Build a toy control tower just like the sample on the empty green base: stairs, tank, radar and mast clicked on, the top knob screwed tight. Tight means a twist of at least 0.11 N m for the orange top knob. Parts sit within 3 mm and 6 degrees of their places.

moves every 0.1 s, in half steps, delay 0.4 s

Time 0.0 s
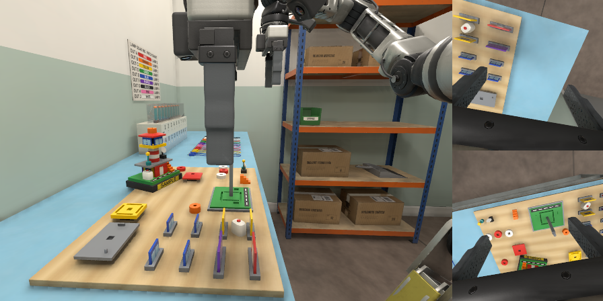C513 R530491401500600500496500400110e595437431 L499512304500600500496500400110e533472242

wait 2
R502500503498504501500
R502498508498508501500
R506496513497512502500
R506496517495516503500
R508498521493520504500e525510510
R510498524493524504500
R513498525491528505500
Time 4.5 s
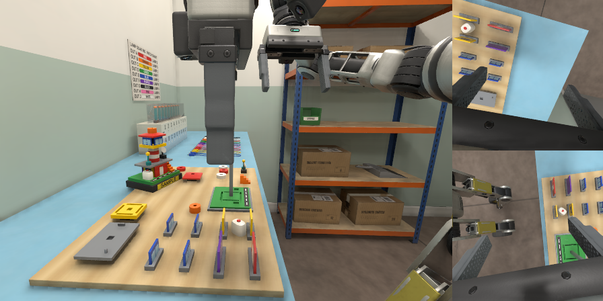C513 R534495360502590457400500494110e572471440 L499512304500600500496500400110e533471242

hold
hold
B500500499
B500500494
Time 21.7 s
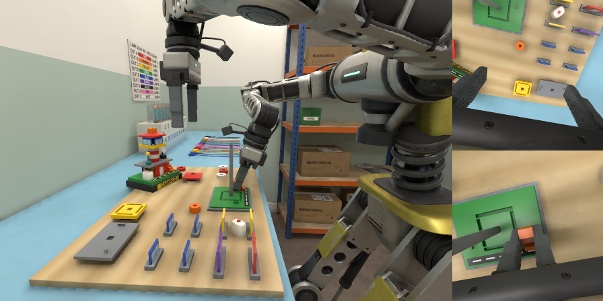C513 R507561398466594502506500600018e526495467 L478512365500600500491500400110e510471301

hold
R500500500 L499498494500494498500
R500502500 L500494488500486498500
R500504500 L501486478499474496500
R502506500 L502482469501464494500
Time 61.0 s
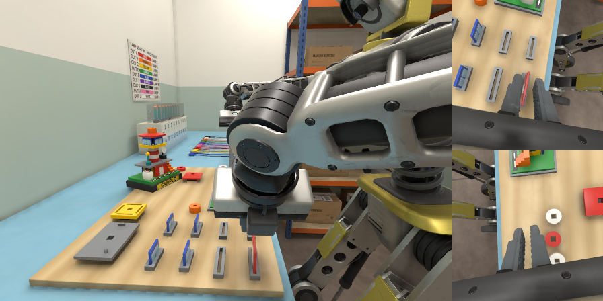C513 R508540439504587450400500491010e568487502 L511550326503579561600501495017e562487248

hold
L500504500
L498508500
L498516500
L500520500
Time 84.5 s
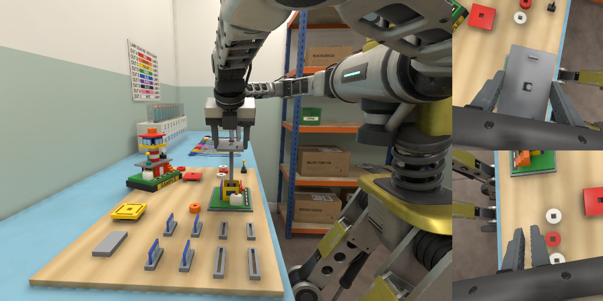C513 R508540439504587450400500491010e568487502 L503530389503587549600500494063e513471291

L500540502
L500538502
L500540500
L498542498
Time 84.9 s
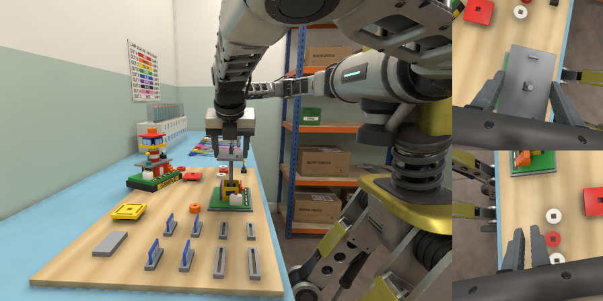C513 R508540439504587450400500491010e568487502 L503536389503587550600500494063e513474292

L500540498e497516504
L502536498e497510506
L500528500
L500520500
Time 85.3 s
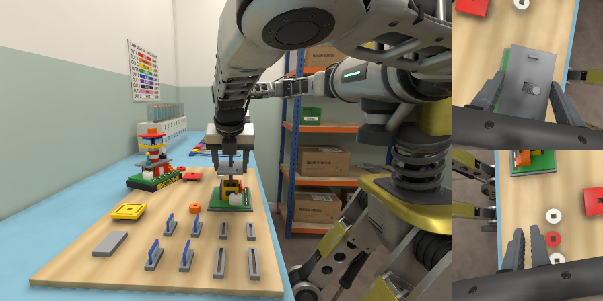C513 R508540439504587450400500491010e568487502 L503545389503587549600500494063e512479293

L500510500
L500506500
hold
hold
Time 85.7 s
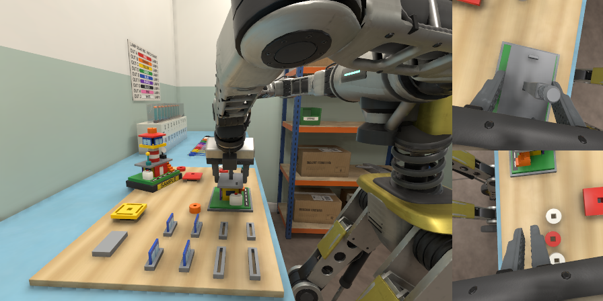C513 R508540439504587450400500491010e568486502 L503553389503587549600500494063e511482294

R509506505500504500500 L500502500500500500514
R517514510500508500500 L500502500500500500509
R526528513500512500500 L502496498
R532540512500516500526 L501488492
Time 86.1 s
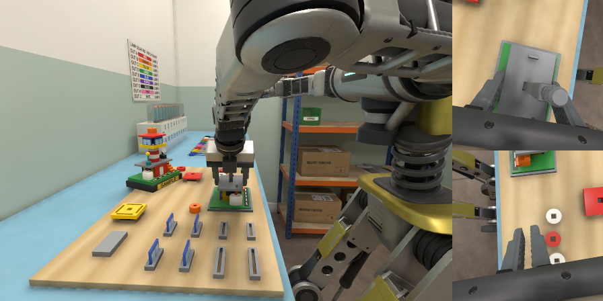C513 R508540439504587450400500491010e568486502 L503554389503587550600500494063e511483294

R528544511500514500500 L499478476
R519542508498512500500 L497470458
R510528503 L494466436
R504514501500502500500 L494466418
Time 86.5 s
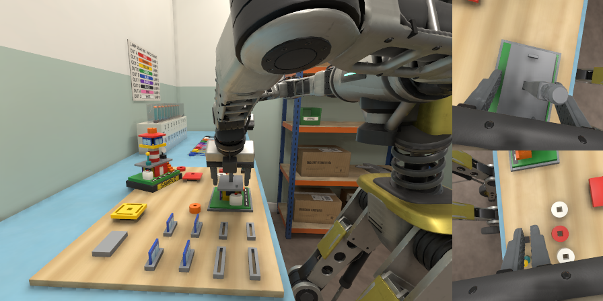C513 R513544441501587450400500498010e573487504 L503554388503587550600500494072e511483294

L492466406
L492468402
L494474402
L494480402e569496437
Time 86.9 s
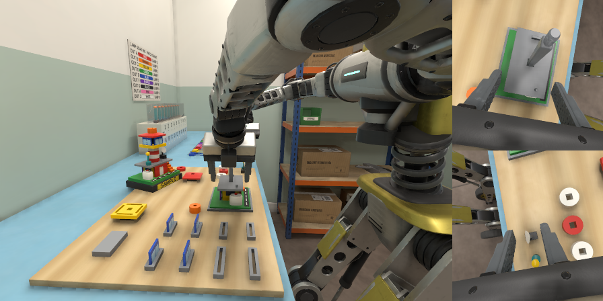C513 R516552442497586450400500505036e579488505 L502547377503587550600500494072e515480284

L496486402
L497490402
L496496408
L494504420
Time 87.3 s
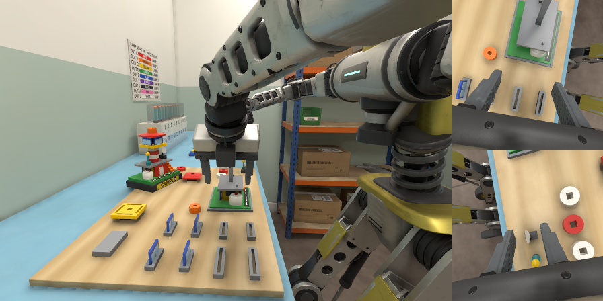C513 R516552443497586450400500506036e579488505 L500541355503587550600500494072e529480267

L492508440
L495508460
L497506480
hold
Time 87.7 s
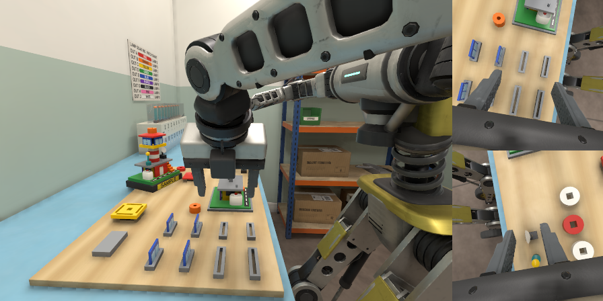C513 R516552443497586450400500506036e579489505 L499539334503587550600500494072e545481255

hold
hold
R500504500
R498510500
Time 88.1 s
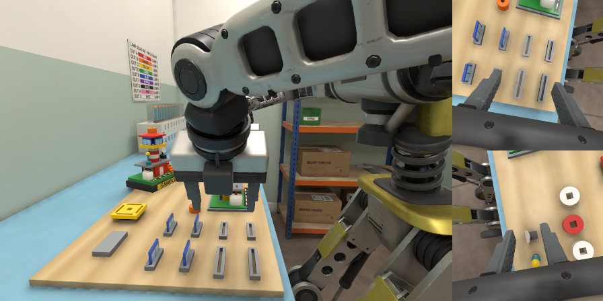C513 R516552443497586450400500506036e579489505 L498540327503587550600500494072e550483252

R498518502
R500524502
R502528502
R502532504
R501530504
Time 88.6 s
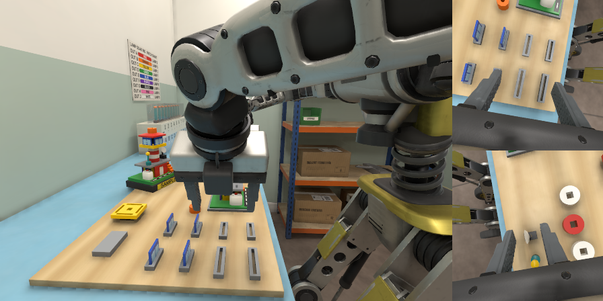C513 R516554443497586450400500506036e579489505 L498540327503587550600500494072e550483252

R498526502
R498518500
R500512500
hold
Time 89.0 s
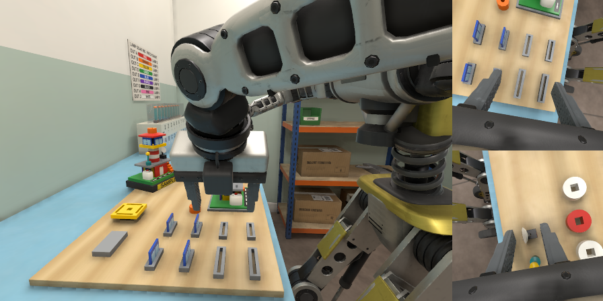C513 R516560443497586450400500506036e578490504 L498540327503587550600500494072e550483252

hold
R498498500500500500464
hold
R500500500
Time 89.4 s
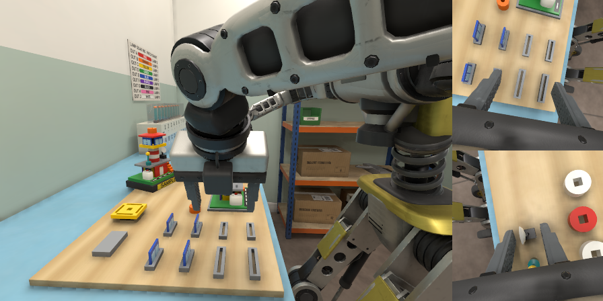C513 R516564443497586450400500506036e577491504 L498540327503587550600500494072e550483252

hold
hold
R500496500
R499492496
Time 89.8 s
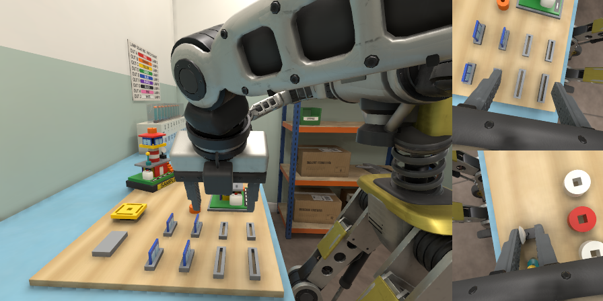C513 R516564443497586450400500506021e577491504 L498540327503587550600500494072e550483252

R496480484
R490466471
R484458452e465490492
R481454432
R480456420
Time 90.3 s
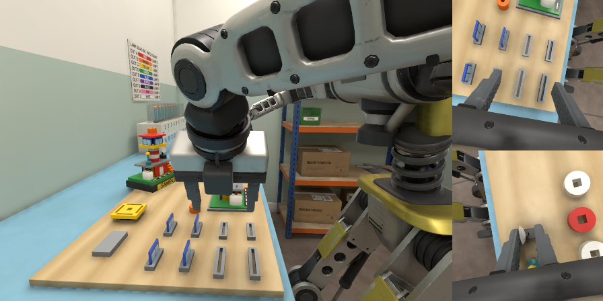C513 R516563443497586450400500506021e577491504 L498540327503587550600500494072e550483252

R481458412
R478464406
R476470406500500500500
R476482410
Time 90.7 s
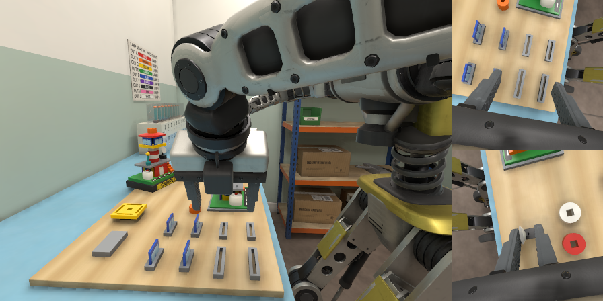C513 R513554433497587450400500506021e571490503 L498540327503587550600500494072e550483252

R477492416
R483502434
R488510453e462498469
R495514474
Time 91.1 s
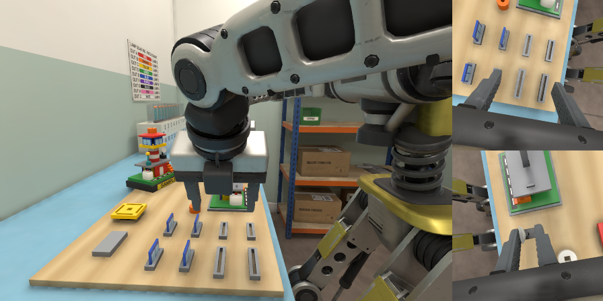C513 R508546413498587450400500505021e554489496 L498540327503587550600500494072e550483252

R497510490
hold
hold
hold
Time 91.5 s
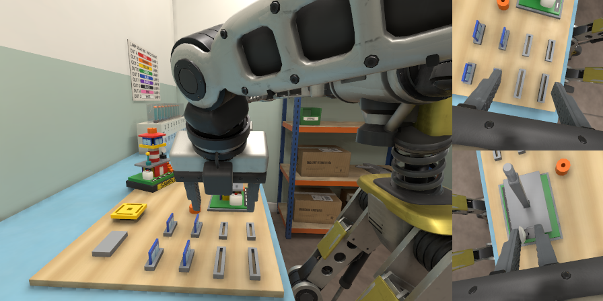C513 R504547398498587450400500505021e541490487 L498540327503587550600500494072e550483252

R500502500
R498502500
R498504500
R496504501
hold
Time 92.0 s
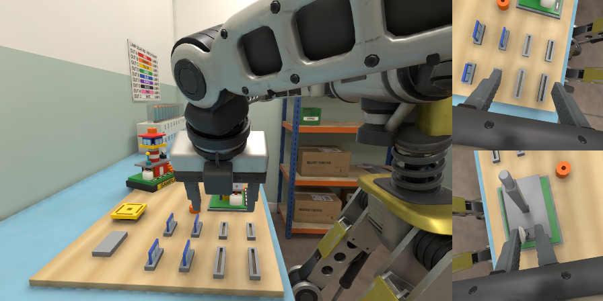C513 R504548396497587450400500505021e540490486 L498540327503587550600500494072e550483252

R498502500500500498500
hold
hold
hold
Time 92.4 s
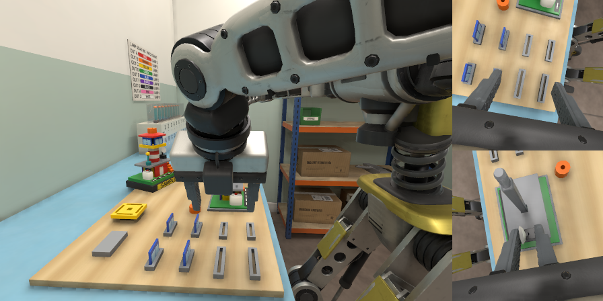C513 R503549397497587450400500505021e540490486 L498540327503587550600500494072e550483252

hold
R500502500
R502502500
R502504500
R500506500
R498506500
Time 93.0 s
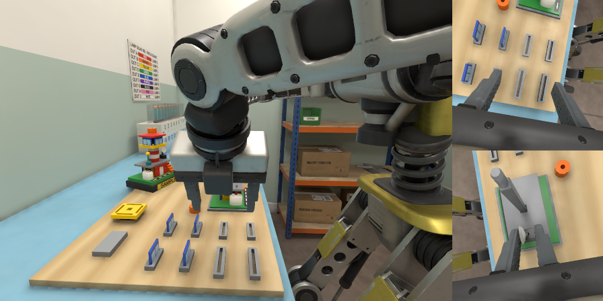C513 R503549397498587450400501505021e540490486 L498540327503587550600500494072e550483252

R500508498
R502510498
R502510498
R502512500
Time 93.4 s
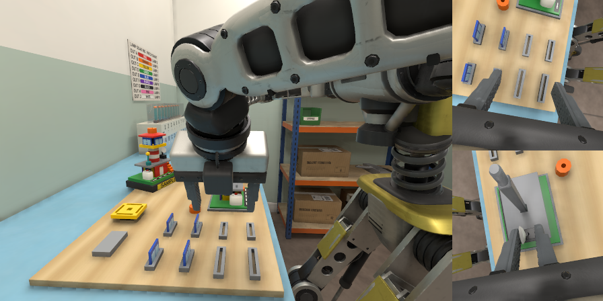C513 R503550396498587450400501505021e540491486 L498540327503587550600500494072e550483252

R500512500
R500514500
hold
hold
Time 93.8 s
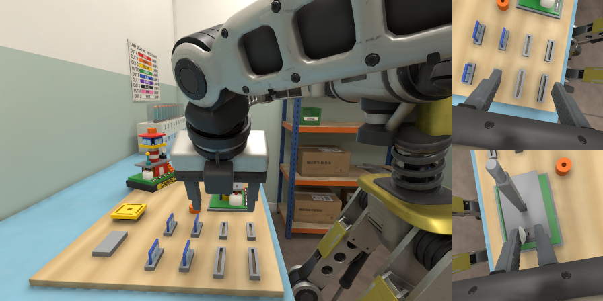C513 R503551396498586450400500505021e540491486 L499540327503587550600500494072e550482252

R502510500
R502506500
R502502500
R502498500
R502496500
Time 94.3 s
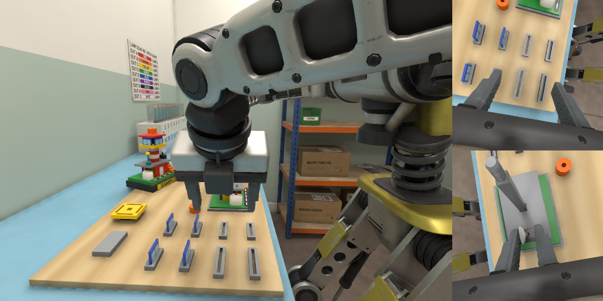C513 R503551396498586449400500505021e540492486 L499540327503587550600500494072e550482252

R500496500
hold
hold
hold
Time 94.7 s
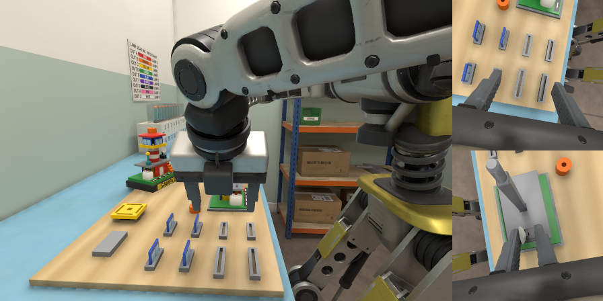C513 R503551396498587450400501505021e540492486 L498540327503587550600500494072e550483252

hold
hold
R500502500
R500504500500500502515
R500502500500500502509
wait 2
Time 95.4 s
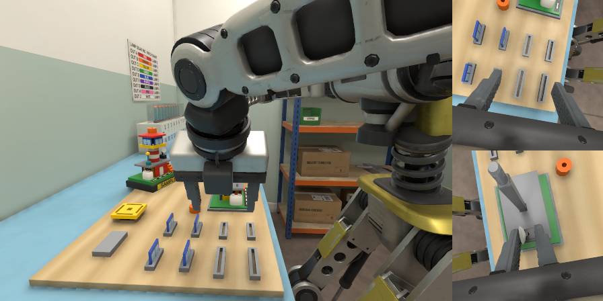C513 R503550396498587450400501505021e540491486 L498540327503587550600500494072e550483252

hold
R501494504
R501486508
R502470512
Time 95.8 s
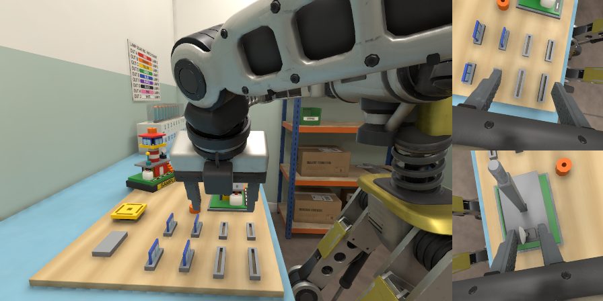C513 R503551396497587450400500505030e540491486 L498540327503587550600500494072e550483252

R500460518500502500500
R505458536500504500500
R511464553500506500500
R515476573500508500500
R517492589500510500500
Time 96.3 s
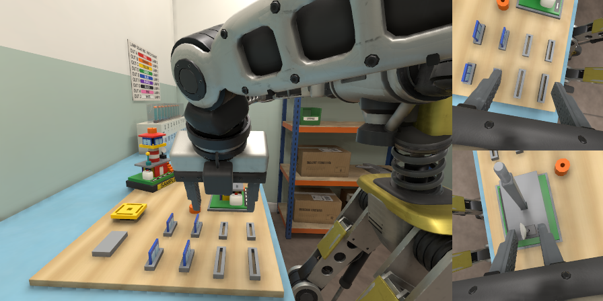C513 R504547398497587450400500506030e541490487 L498540327503587550600500494072e550483252

R520506594500512500500
R520516594500514498500
R521520598500514498500
R523524600502514500500
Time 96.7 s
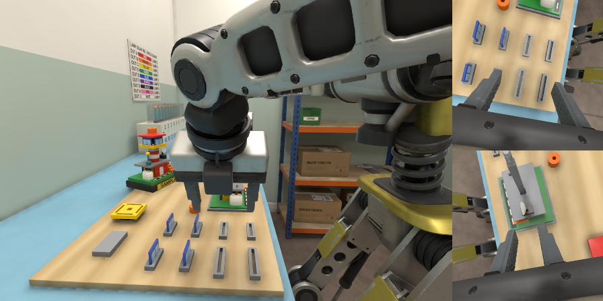C513 R506539409495587450401500510030e552487495 L498540327503587550600500494072e550483252

R524528596502514500500
R523534588500512500500
R517536570500510500500
R512534549500508500500
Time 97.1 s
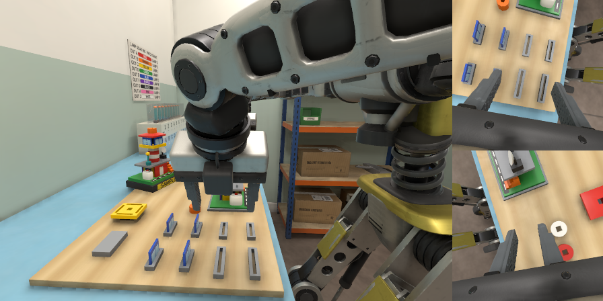C513 R510542431490586451402500520030e572488503 L498540327503587550600500494072e550483252

R507524525
R503512510
R500504502
R500502500
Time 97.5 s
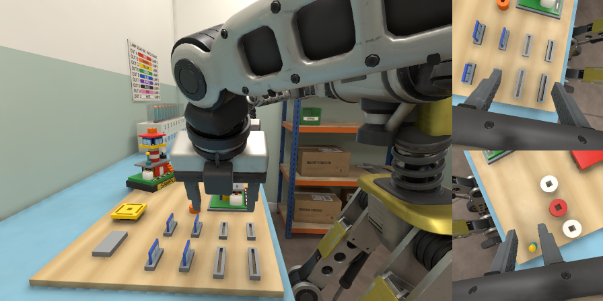C513 R515549450485586452404500529030e588487506 L498540327503587550600500494072e550483252

hold
hold
R502504500
R502508500
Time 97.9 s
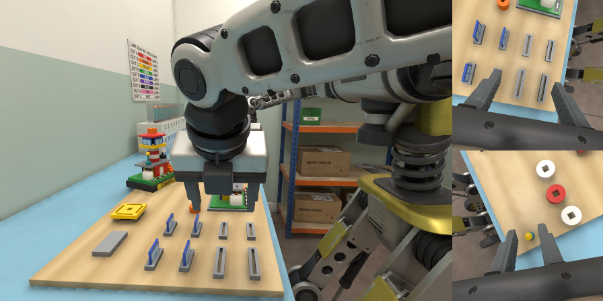C513 R516552453484586452405500531030e590487506 L498540327503587550600500494072e550483252

R502516500
R500522500
R500528500
R500532500
R500532500
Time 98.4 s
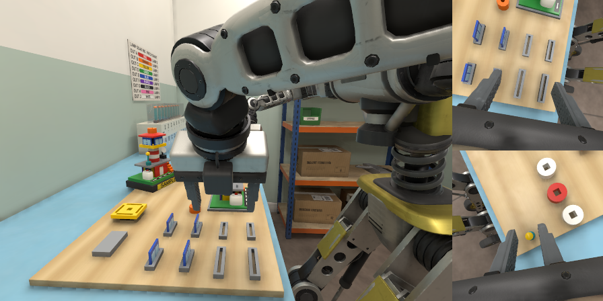C513 R516554453484586452405500531030e590487506 L498540327503587550600500494072e550483252

R500528500
R500520500
R500510500500500500470
R500504500
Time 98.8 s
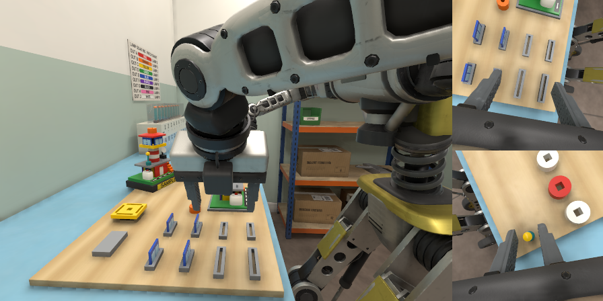C513 R516560453484586452405500531030e588488506 L498540327503587550600500494072e550483252

hold
hold
hold
R500496500
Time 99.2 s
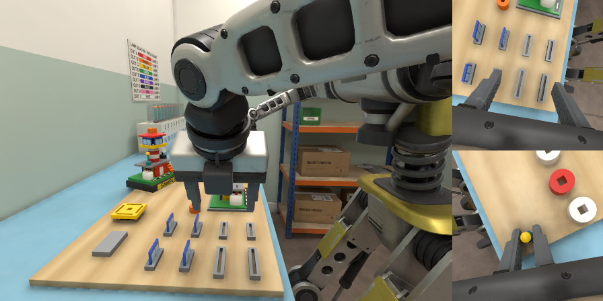C513 R516564453484586452405500531015e587489505 L498540327503587550600500494072e550483252

R500490500
R498474498
R497458492
R493440481
R490428469500502500500
R484426454
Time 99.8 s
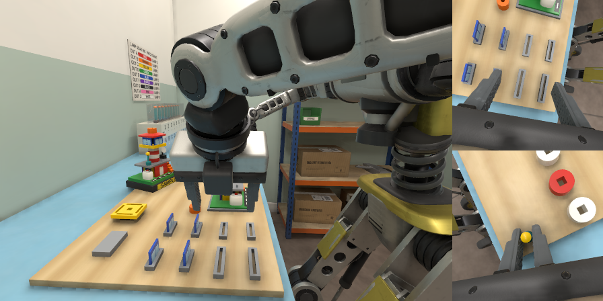C513 R516563453484586452405500531014e587489505 L498540327503587550600500494072e550483252

R478432436500504498500e455492498
R479444418500506498500e441490493 Le500494502
R486458407500508500500e434492492
R496472404500514502500e434496486
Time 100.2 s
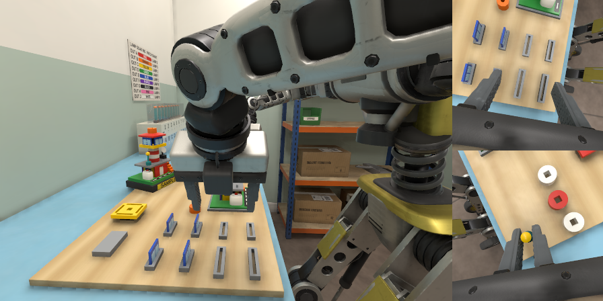C513 R515550449484587453405500532014e588488506 L498540327503587550600500494072e550483252

R499480401500518500500e429494481
R503488401498522500500e420492474
R505494401498528500500
R509498400498536500500
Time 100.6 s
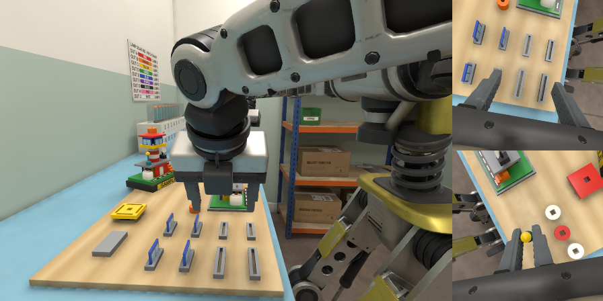C513 R511538432483587454407500536014e576486504 L498541327503587550600500494072e550482252

R509502400500542500500
R508508404500548500500
R503514411498552500500e387508387
R494524422498554500500e406514381 Le500504500
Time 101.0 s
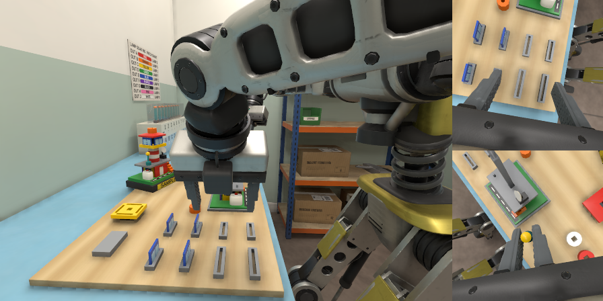C513 R511535410475587457414500551014e558484498 L498540327503587550600500494072e550482252

R484530438500556500500e427524384
R474532455500552500500e450526408
R470530470498544500500
R471526481498532500500
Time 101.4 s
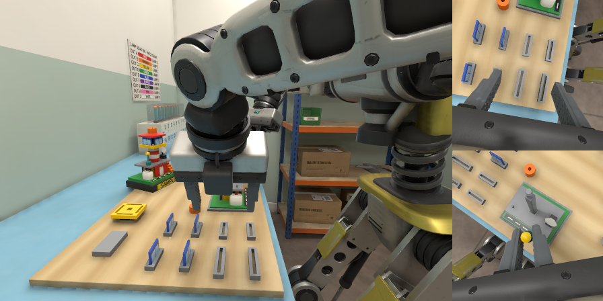C513 R513537389461587469437500577014e533485478 L498540327503587549600500494072e550482252

R478518489500520500500
R489516495500510500500
R496512499
R500508498
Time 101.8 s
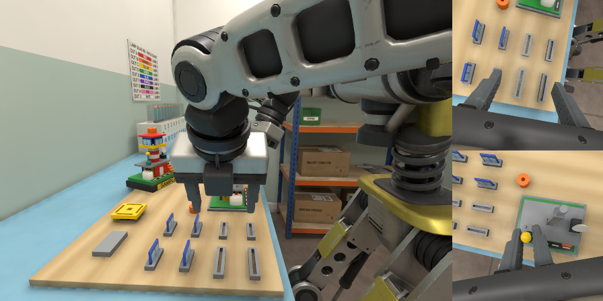C513 R508544378453587485470500595014e521491457 L499541327503587549600500494072e550483252

R500506500
hold
R500502502
hold
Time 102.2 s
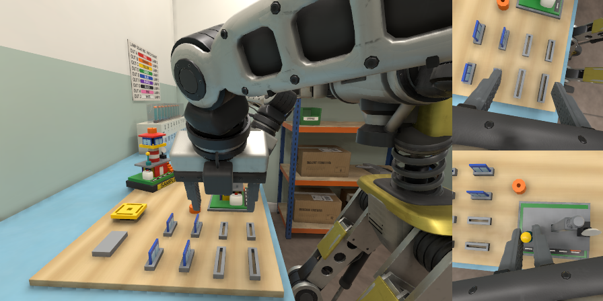C513 R505547377451587490480500598014e519493453 L498540327503587550600500494072e550483252

hold
hold
hold
R500502498
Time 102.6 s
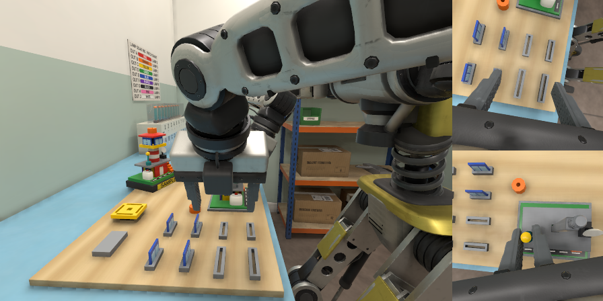C513 R505548377451587490479500598014e520494453 L498540327503587550600500494072e550483252

R502502498
R504504498
hold
R500502498
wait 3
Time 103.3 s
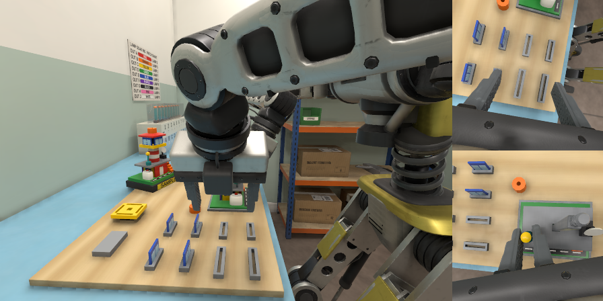C513 R505549377451587490479500598014e519494453 L498540327503587550600500494072e550483252

hold
R500502502
R500504502
R502506500
R500506500
R500508502
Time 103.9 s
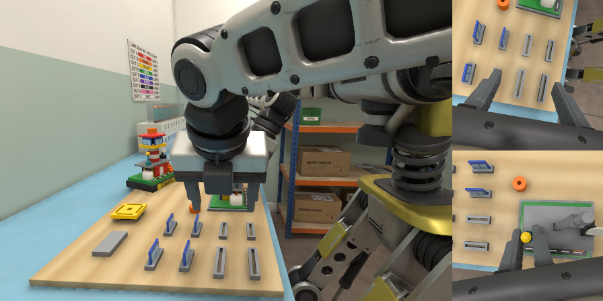C513 R505549376451587490479500598014e519494453 L498540327503587550600500494072e550483252

R500508502
R500508500
R500510500
R500512502
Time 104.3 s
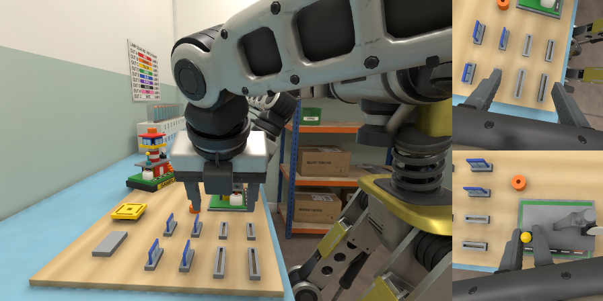C513 R505550377451587490479500598014e520495453 L498540327503587550600500494072e550483252

R500512502
hold
R500512502
hold
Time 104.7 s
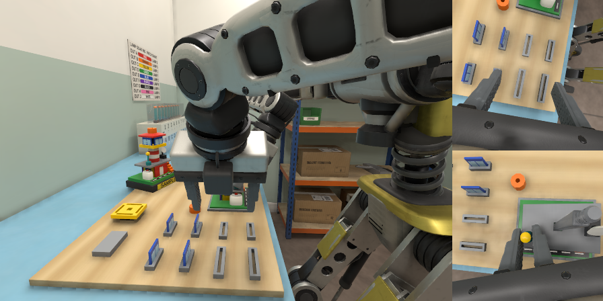C513 R505551377451586489479500598014e520496453 L499540327503587550600500494072e550483252

R500508502
R500502502
R500498502
R500496502
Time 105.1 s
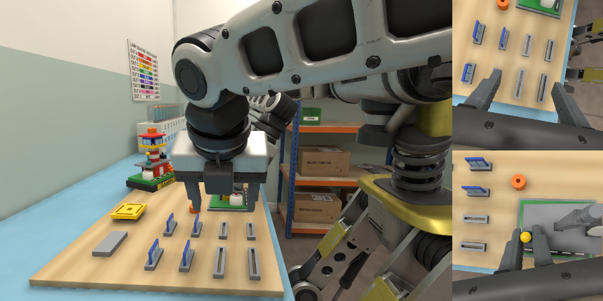C513 R505551376450586489479500598014e520496453 L499540327503587550600500494072e550483252

R500494500
hold
hold
hold
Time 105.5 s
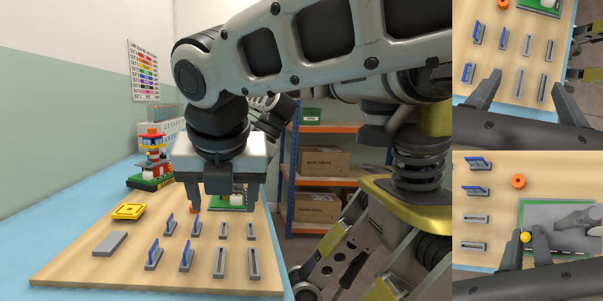C513 R505551377451587490479500598014e520496453 L498540327503587550600500494072e550483252

R498498500
hold
R500498500
hold
hold
